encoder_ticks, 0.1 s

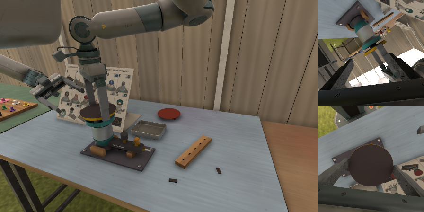R joints 76 6 -112 129 -117 81 -22, 306 33 174, 0 1 -100, 50 86 1, 128. L joints 32 67 -83 109 156 -49 -152, 315 179 189, -17 -97 -19, 88 -24 42, 103. Torso joints 939. Base. Camera -105 -379 431, 83 36 -42, 39 -92 -2
2908,2114,776,3518,720,2973,1802,128,2415,2814,1103,3284,3828,1494,316,103,939,0,0,2048

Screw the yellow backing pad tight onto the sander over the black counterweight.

2912,2112,773,3517,723,2967,1773,128,2415,2814,1102,3284,3828,1494,316,103,938,0,0,2048
